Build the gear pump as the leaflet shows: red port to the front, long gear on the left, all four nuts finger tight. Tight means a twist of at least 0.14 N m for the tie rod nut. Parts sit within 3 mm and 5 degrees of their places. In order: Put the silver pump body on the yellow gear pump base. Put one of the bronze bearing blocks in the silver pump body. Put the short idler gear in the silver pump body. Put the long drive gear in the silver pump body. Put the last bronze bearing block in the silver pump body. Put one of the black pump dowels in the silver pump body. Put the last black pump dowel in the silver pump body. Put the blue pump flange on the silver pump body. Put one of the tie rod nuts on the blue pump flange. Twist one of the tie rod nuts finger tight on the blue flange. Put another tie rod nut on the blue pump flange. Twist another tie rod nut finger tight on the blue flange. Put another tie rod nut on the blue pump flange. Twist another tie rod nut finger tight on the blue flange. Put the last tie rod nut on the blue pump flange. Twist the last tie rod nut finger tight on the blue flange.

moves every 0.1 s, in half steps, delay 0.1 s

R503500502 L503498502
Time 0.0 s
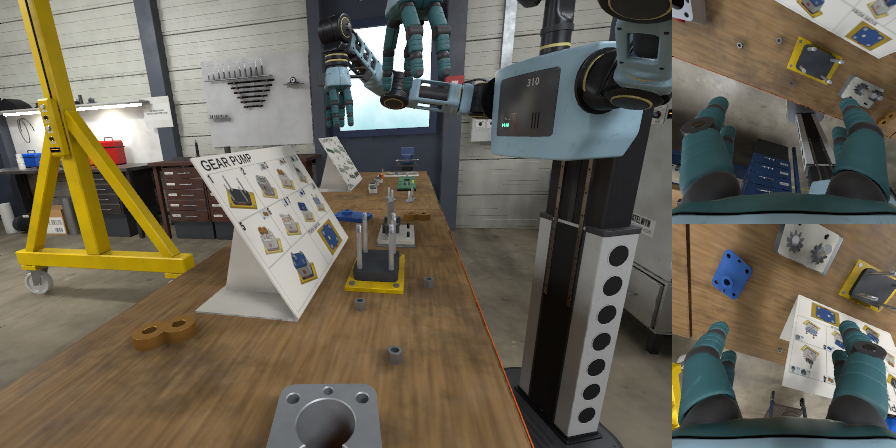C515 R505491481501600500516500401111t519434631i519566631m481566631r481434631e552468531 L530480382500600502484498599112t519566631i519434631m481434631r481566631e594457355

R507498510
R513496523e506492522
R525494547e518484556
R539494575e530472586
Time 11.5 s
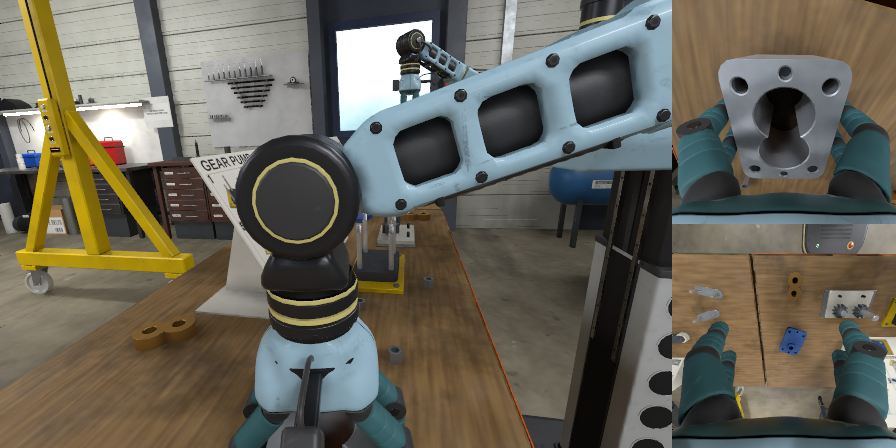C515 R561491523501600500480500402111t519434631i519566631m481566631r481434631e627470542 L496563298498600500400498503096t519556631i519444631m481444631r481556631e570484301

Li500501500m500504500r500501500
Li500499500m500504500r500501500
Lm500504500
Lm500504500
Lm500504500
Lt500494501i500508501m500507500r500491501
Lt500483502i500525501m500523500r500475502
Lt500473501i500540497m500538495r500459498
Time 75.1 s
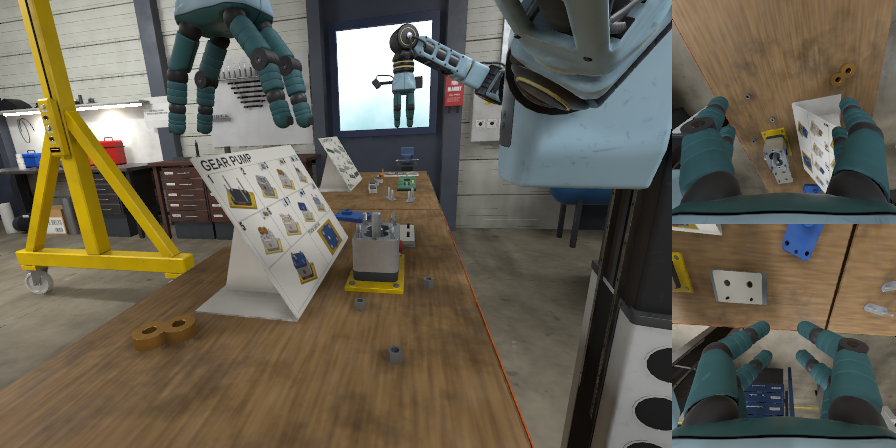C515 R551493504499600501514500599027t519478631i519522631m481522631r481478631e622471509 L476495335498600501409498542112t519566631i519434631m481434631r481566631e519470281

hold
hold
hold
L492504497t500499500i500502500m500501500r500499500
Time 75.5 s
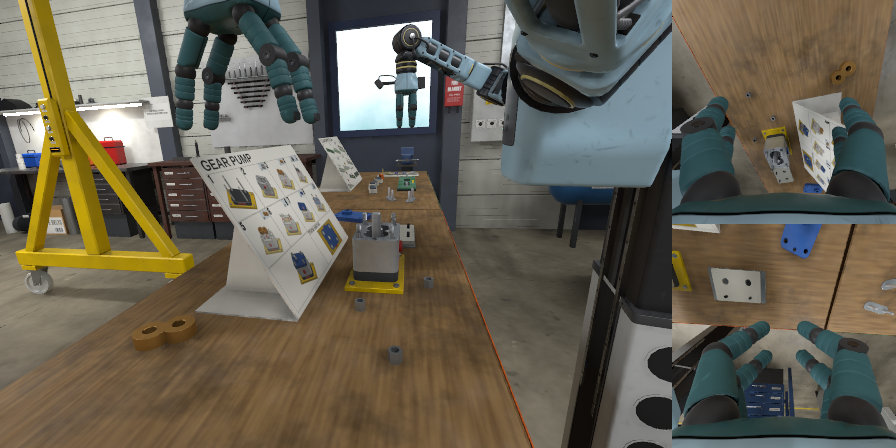C515 R553493505499600500514500599027t519478631i519522631m481522631r481478631e622471509 L478494337498600500410498543112t519566631i519434631m481434631r481566631e519470281

L488514503500504500500t500488500i500512500m500513500r500488500
L480526513500512500500i500512500
L462554524500522500500t500489500i500512500m500512500r500489500
L440578532500530500500t500490500i500511500m500511500r500490500
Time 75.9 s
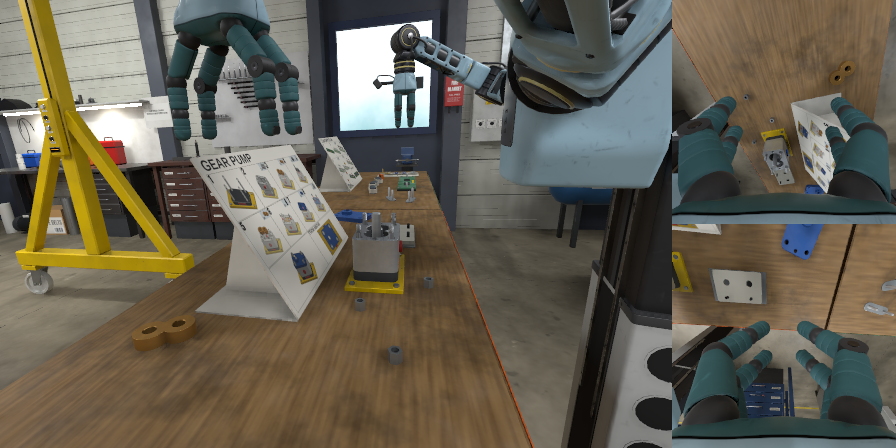C515 R552493504499600500514500599027t519478631i519522631m481522631r481478631e622471509 L475497337499600501411498546095t519555631i519444631m481445631r481556632e518470282

L422596536502536501500t500489500i500511500m500512500r500489500
L414600537502538501500t500489500i500511500m500512500r500489500
L412600536500540503500t500496500i500504500m500504500r500490500
L415598536500540503500t500496500i500504500m500505500r500496500
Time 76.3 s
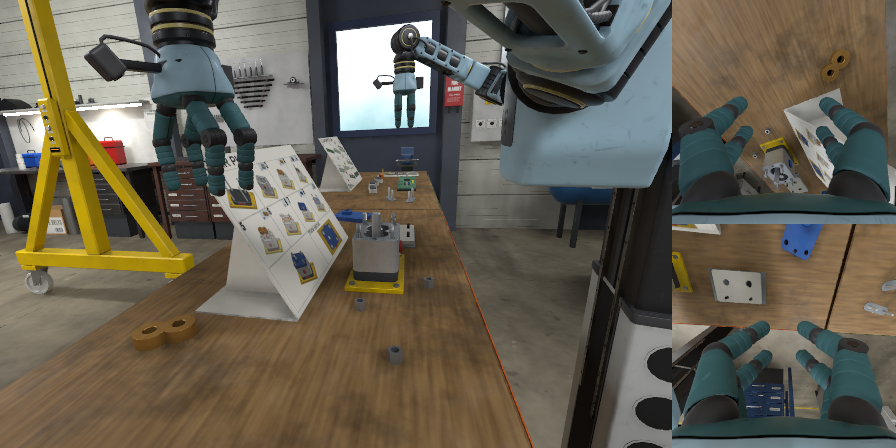C515 R552493505499600500514500599027t519478631i519522631m481522631r481478631e622471509 L462512344500600501422500563072t519543631i519455631m481457631r481545631e512471287

L417600537502540504500t500497500i500504500r500496500e452510559
L417604540502540504500t500494500i500510500m500510500r500492500e452512566
L416604541502536504500t500498500i500503500m500501500r500498500
L415602539502532504500t500492499i500512499m500513499r500487499
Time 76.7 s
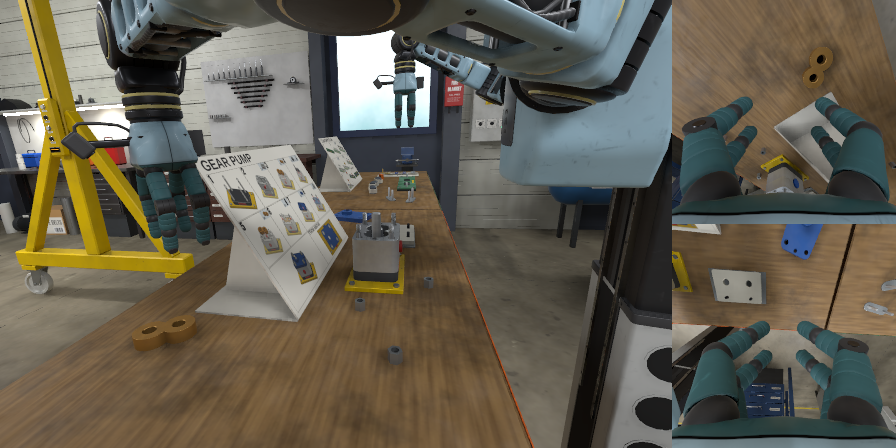C515 R552493505499600500514500599027t519478631i519522631m481522631r481478631e622471509 L447530350501600501439500579062t519539631i519461631m481462631r481539632e504472297

L423598535502528504500t500501500i500498500m500497500r500502500
L434592527502528504500
L453574519502526504500i500494500r500506500
R504498498 L469556511502524504500
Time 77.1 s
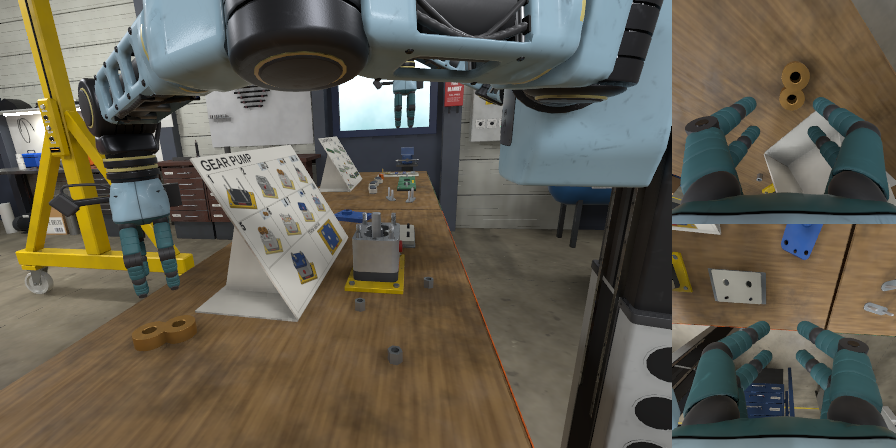C515 R552493505499600500514500599027t519478631i519522631m481522631r481478631e622471509 L435546356501600502453499588060t519539631i519462631m481462631r481538632e496477311

L484542505
L493534502500508503500
L498522499
hold
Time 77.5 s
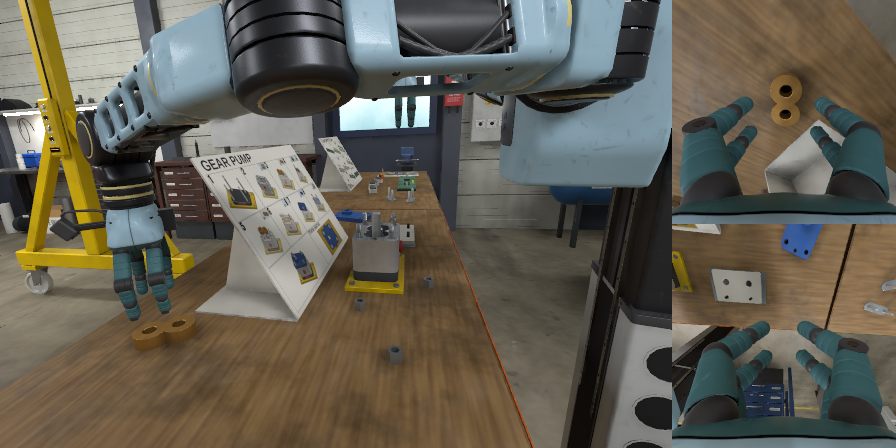C515 R552493505499600500514500599027t519478631i519522631m481522631r481478631e622471509 L431554357500600502461498592063t519540632i519460631m481460631r481540631e494482317

L501502498
hold
hold
L504514501
L508532503
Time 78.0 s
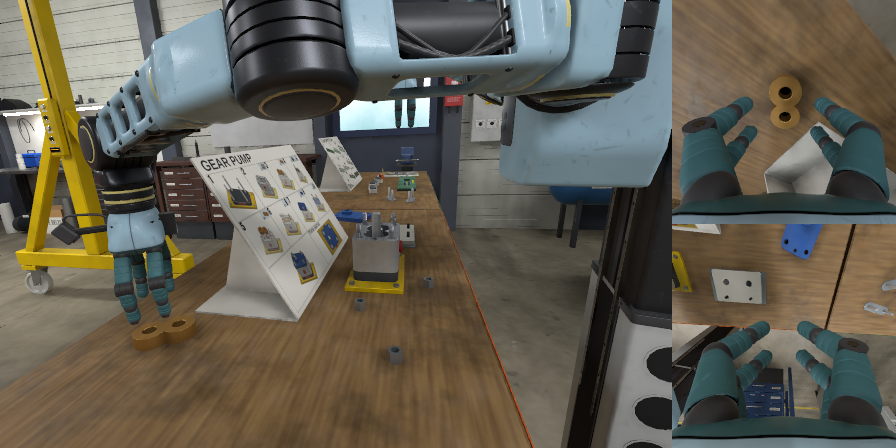C515 R552493505499600500514500599027t519478631i519522631m481522631r481478631e622471509 L431555357500600502461498592063t519540632i519460631m481460631r481540631e494482317

L512554504
L511564506
L510556503
L506540502
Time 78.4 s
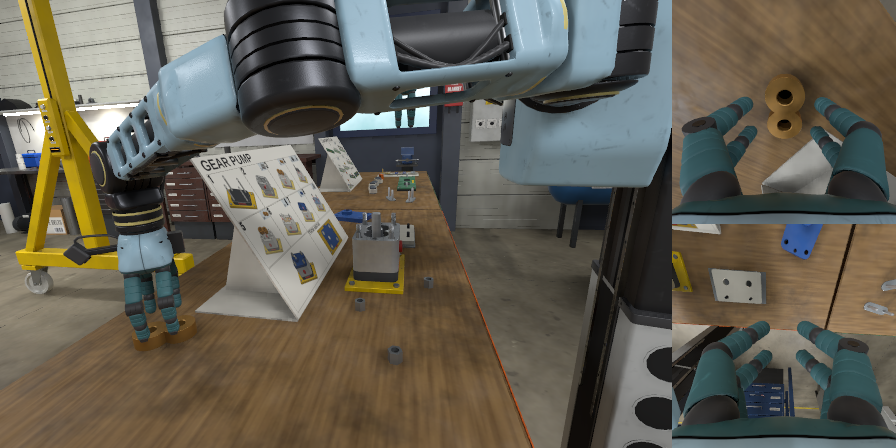C515 R552493505499600500514500599027t519478631i519522631m481522631r481478631e622471509 L432563358500600502461498592064t519540632i519460631m481460631r481540631e494485318

L503520500
hold
L501502498
hold
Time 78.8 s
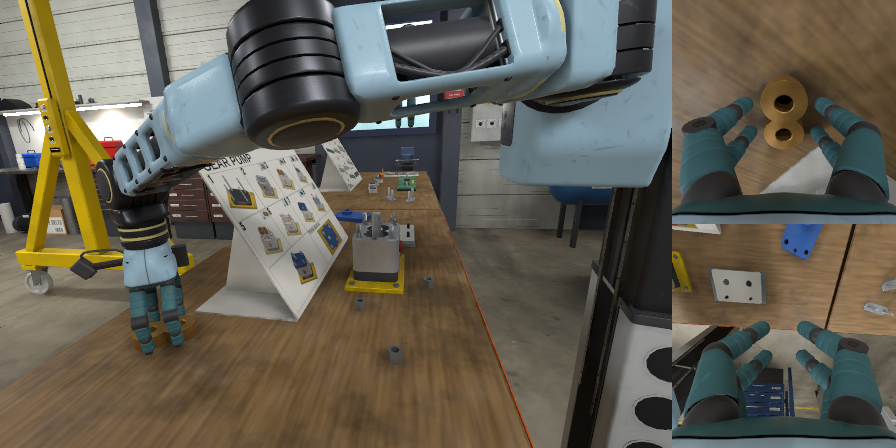C515 R552493505499600500514500599027t519478631i519522631m481522631r481478631e622471509 L433567358500600502461498592064t519540632i519460631m481460631r481540631e494488319

hold
Lt500496500i500505500m500505500r500495500
hold
Lt500495500i500505500
Lt500495500i500505500m500505500r500495500
Lt500495500i500505500m500505500r500495500
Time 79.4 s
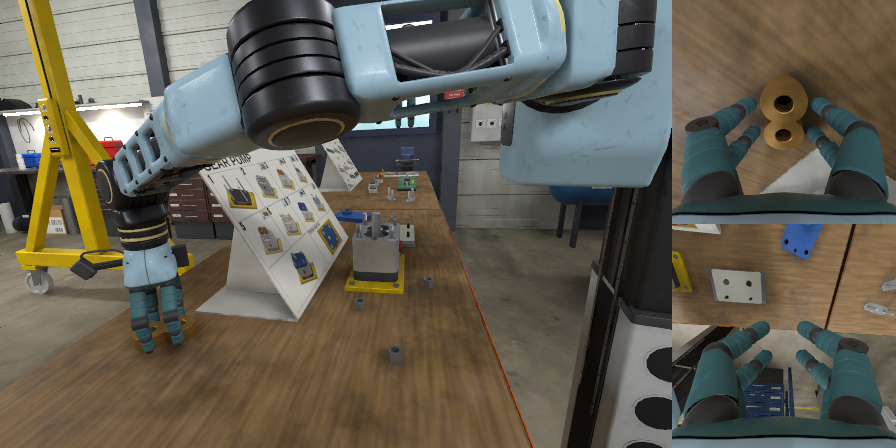C515 R552493505499600500514500599027t519478631i519522631m481522631r481478631e622471509 L433568358500600502461498592055t519535632i519464631m481464631r481536631e494488319

Lt500495500i500505500m500505500r500495500
Lt500495500i500505500m500505500r500495500
Lt500494500i500505500m500505500r500495500
Lt500499500i500505500m500502500r500495500
Lt500495499i500507499m500507499r500493499
Lt500486496i500520495m500520495r500481495
Lt500478493i500531489m500532489r500469489
Lt500477492i500533487m500534487r500467487
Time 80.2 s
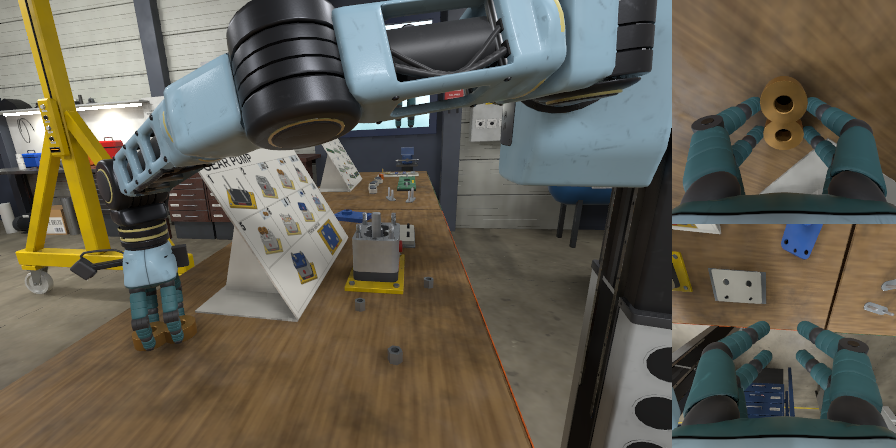C515 R552493505499600500514500599027t519478631i519522631m481522631r481478631e622471509 L433568358500600502461498592041t519528631i519471631m481471631r481528631e494488319

Li500533487
hold
hold
Lt500479493
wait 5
L502496497
L502492497
L502484497
L501478498
L503472500
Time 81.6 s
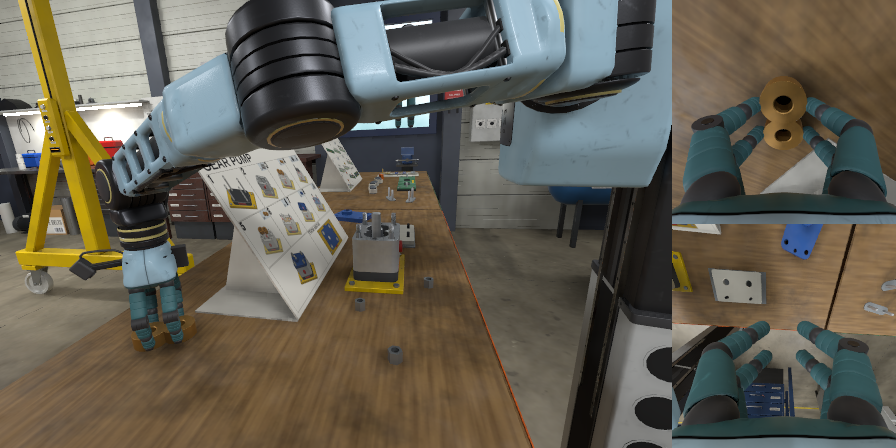C515 R552493505499600500514500599027t519478631i519522631m481522631r481478631e622471509 L433567358500600502461498592041t519528631i519471631m481471631r481528631e494487319

L503472502
L502472501
hold
hold
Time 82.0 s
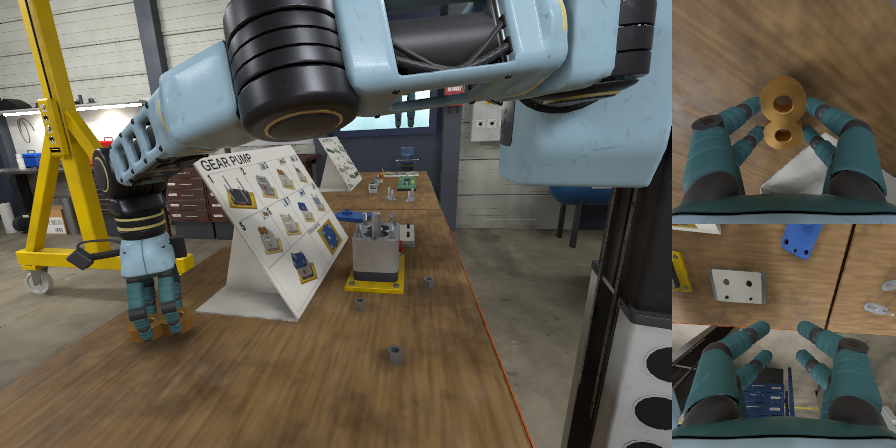C515 R552493505499600500514500599027t519478631i519522631m481522631r481478631e622471509 L432563358500600502461498592041t519528631i519471631m481471631r481528631e494486318

hold
hold
L504480501
L504458501
L504422498
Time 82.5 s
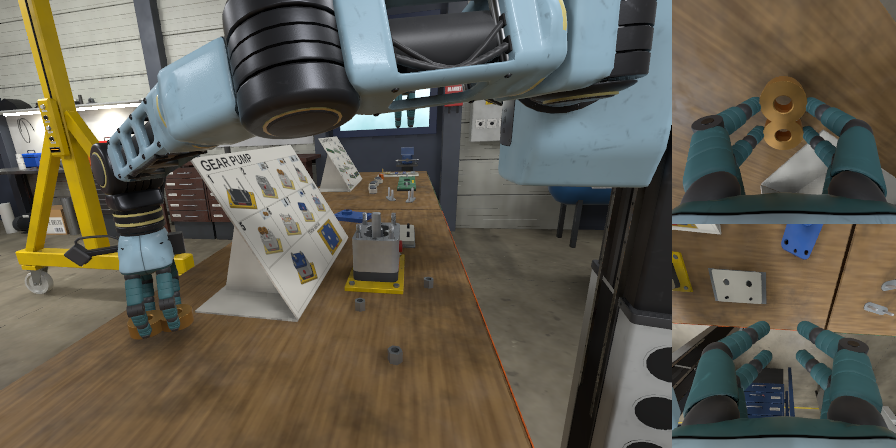C515 R552493505499600500514500599027t519478631i519522631m481522631r481478631e622471509 L432562358500600502461498592041t519528631i519471631m481471631r481528631e494485318

L504392498
L503372500
L502366501e503446500
L500362503500500500500e502446507
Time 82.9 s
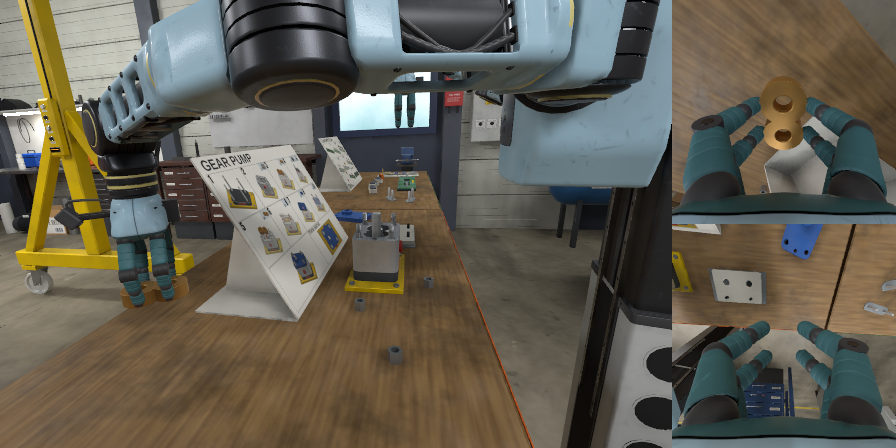C515 R552493505499600500514500599027t519478631i519522631m481522631r481478631e622471509 L432547358500600502461498592041t519528631i519471631m481471631r481528631e495479315

L503360502e502448511
L503356502e502448517
L509354502e505444519
L521358506
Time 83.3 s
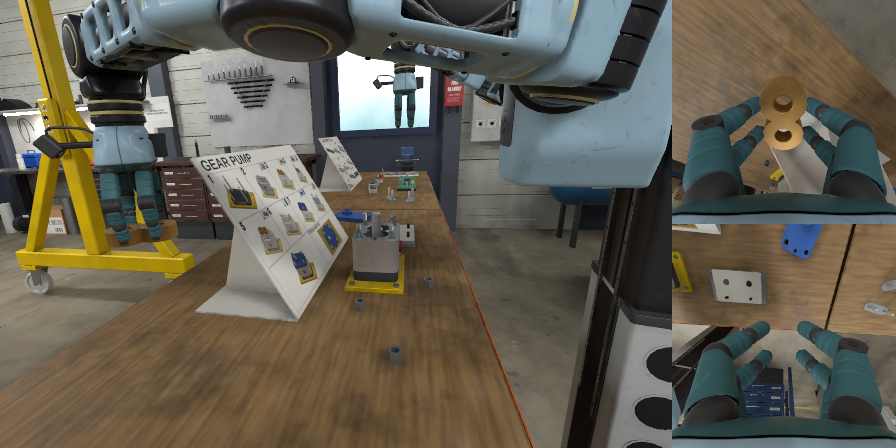C515 R552493505499600500514500599027t519478631i519522631m481522631r481478631e622471509 L432525359499600502461498592041t519528631i519471631m481471631r481528631e496471315

L535366514500504500500
L552388524500524500500
L565412534500548500500
L582440545498570499500
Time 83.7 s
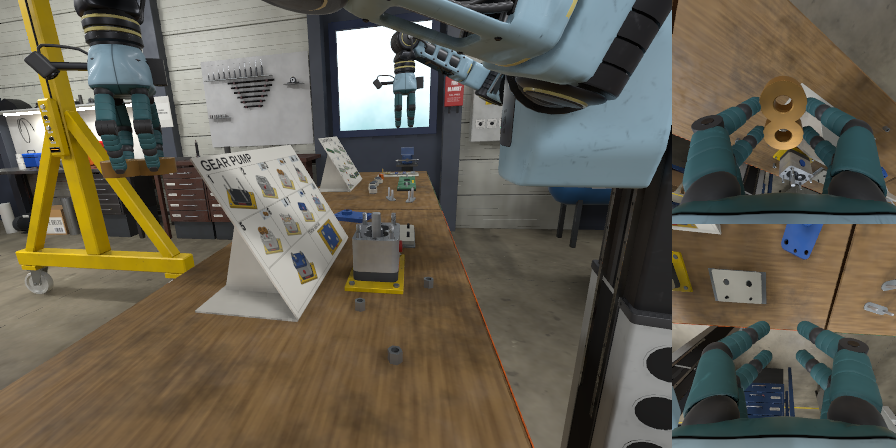C515 R552493505499600500514500599027t519478631i519522631m481522631r481478631e622471509 L436503361499600503464497593041t519528631i519471631m481471631r481528631e497462316

L597462554498582499500
L610482564498588499500
L621490569501588498500
L627494571501586498500
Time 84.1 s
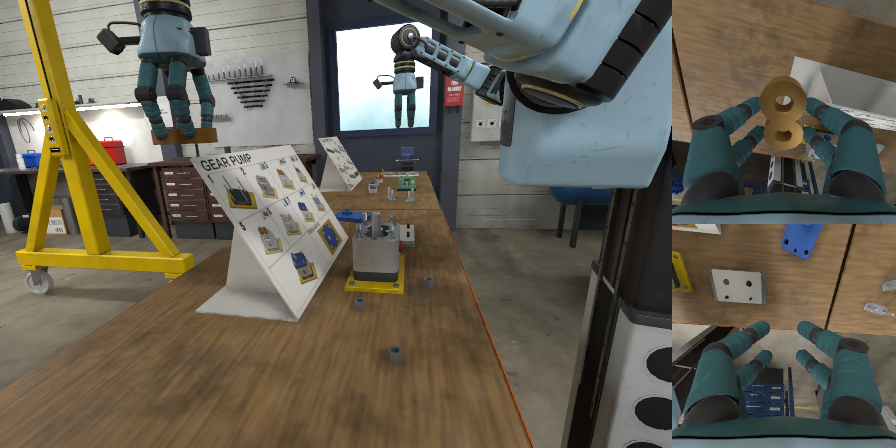C515 R552493505499600500514500599027t519478631i519522631m481522631r481478631e622471509 L451495369500600502507498600041t519528631i519471631m481471631r481528631e499459313

L629494571501586498500e500492507
L628494570500586497500e499486517
L626492569500588497500
L625492567500588497500
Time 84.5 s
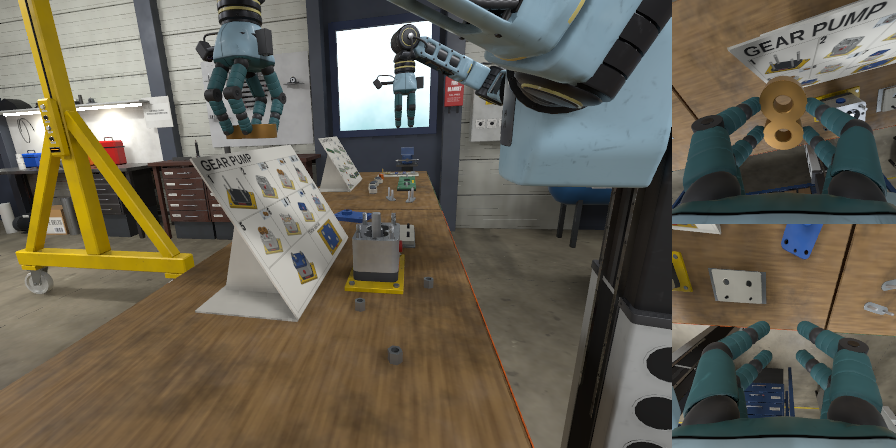C515 R552493505499600500514500599027t519478631i519522631m481522631r481478631e622471509 L471495381500600501554499584041t519527631i519471631m481471631r481528631e499458313

L621492565501588498500
L619496565500586497500
L617500567500586497500
L617506567500586497500
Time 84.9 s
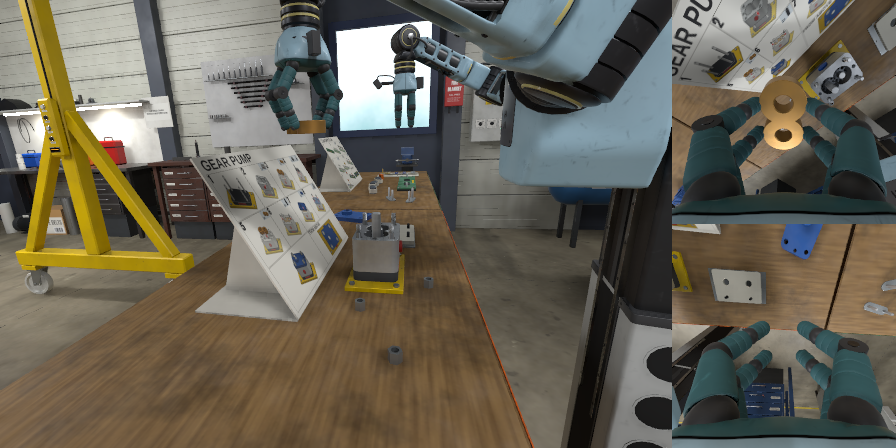C515 R552493505499600500514500599027t519478631i519522631m481522631r481478631e622471509 L491494393501600500588499548041t519527631i519471631m481471631r481528631e498456319

L614516565501586498500e493494568
L600534556501580498500e493502565
L584554549501570498500e492514560
L560580533501546498500e489530544
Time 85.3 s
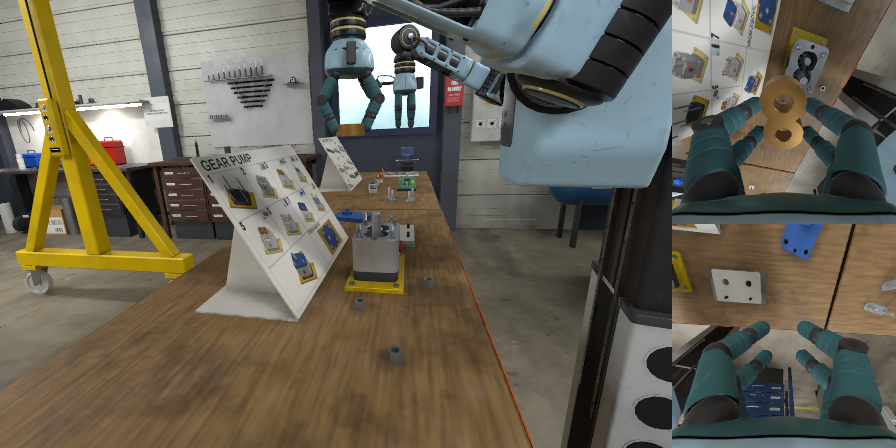C515 R552493505499600500514500599027t519478631i519522631m481522631r481478631e622471509 L509497404501600499600499501041t519527631i519471631m481471631r481528631e497455330

L541602522e487540530
L524618508501508498500e485548516
L513620503e486550509
L508604499e488546506
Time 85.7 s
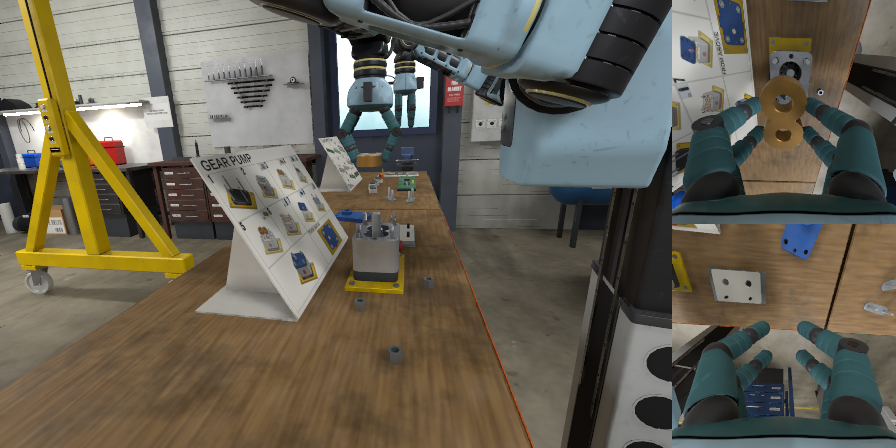C515 R552493505499600500514500599027t519478631i519522631m481522631r481478631e622471509 L517513410501600499598499481041t518527631i519471631m481471631r481528631e495461337

L507582498e492536507
L508556496
L506538495
L504518495
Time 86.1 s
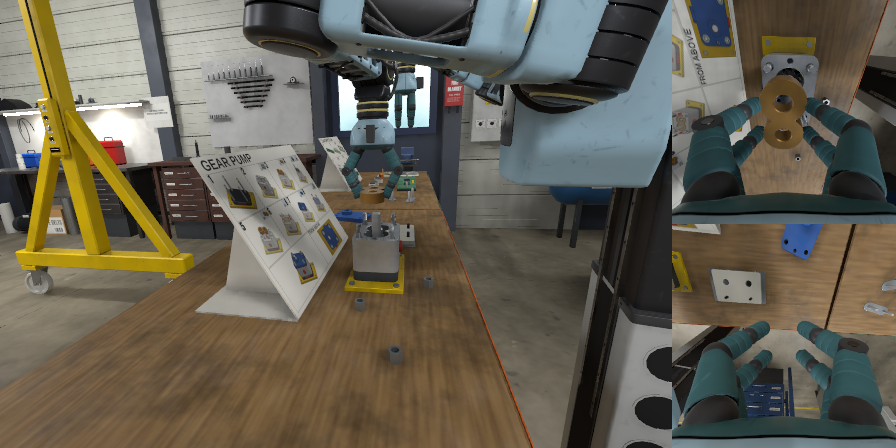C515 R552493505499600500514500599027t519478631i519522631m481522631r481478631e622471509 L518529410501600498598498480041t518527631i519471631m481471631r481528631e494467338

hold
hold
hold
hold
hold
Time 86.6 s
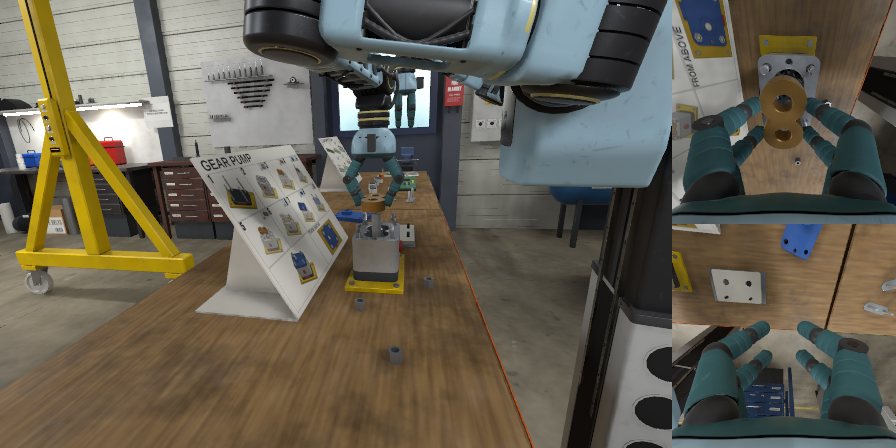C515 R552493505499600500514500599027t519478631i519522631m481522631r481478631e622471509 L519532410502600499598498480041t518527631i519471631m481471631r481528631e493469338

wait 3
L501496496
Lt500480494i500534486m500534486
hold
hold
L506500495500502500500
L510504490500504500500
L510504490
hold
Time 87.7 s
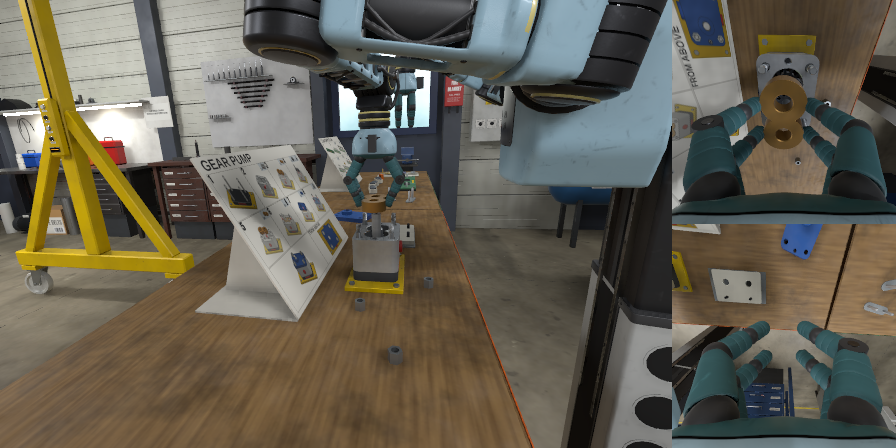C515 R552493505499600500514500599027t519478631i519522631m481522631r481478631e622471509 L519532409502600499598498480041t518527631i519471631m481471631r481528631e493469338

L504498495500502500500
hold
hold
hold
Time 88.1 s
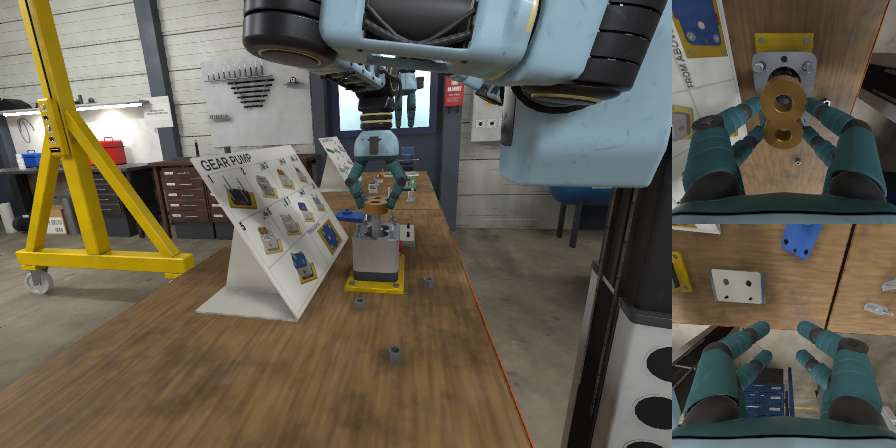C515 R552493505499600500514500599027t519478631i519522631m481522631r481478631e622471509 L520533408502600499598498478041t518527631i519471631m481471631r481528631e493469337

hold
L501498498
L503502500
L503508500
L503510500
hold
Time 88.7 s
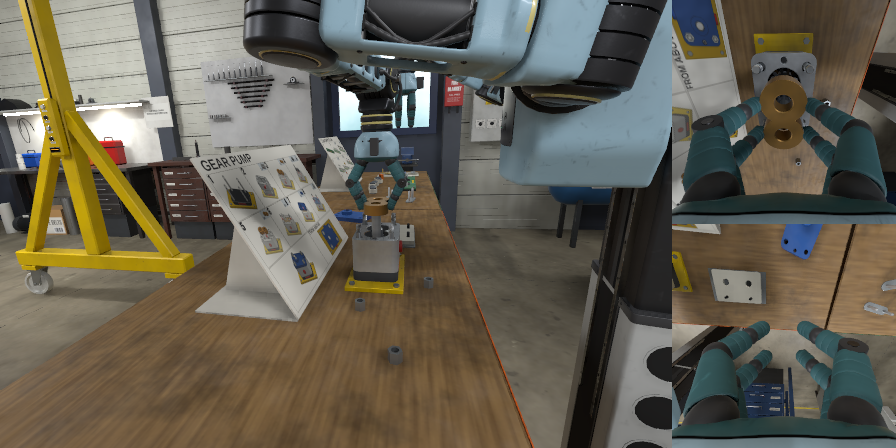C515 R552493505499600500514500599027t519478631i519522631m481522631r481478631e622471509 L520534409502600498598498478041t518527631i519471631m481471631r481528631e493470338

L502502497
hold
hold
hold
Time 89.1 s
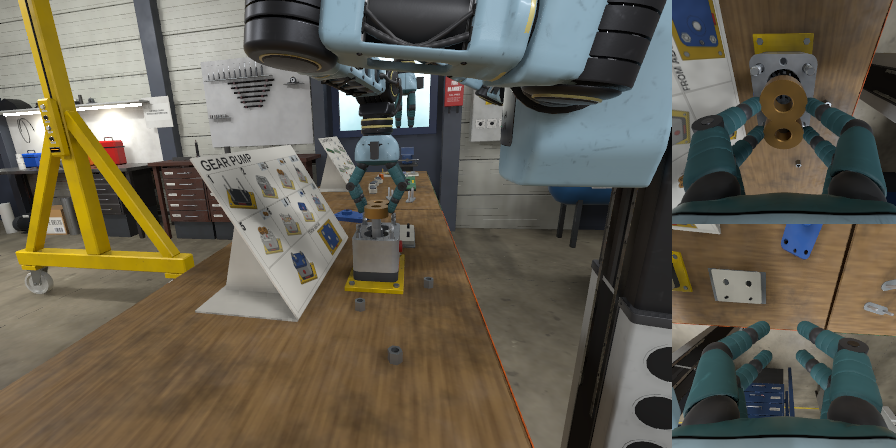C515 R552493505499600500514500599027t519478631i519522631m481522631r481478631e622471509 L520535409502600499598498478041t518527631i519471631m481471631r481528631e493470338

L502508497
L502520497
L500532497
L500536497
L500532497
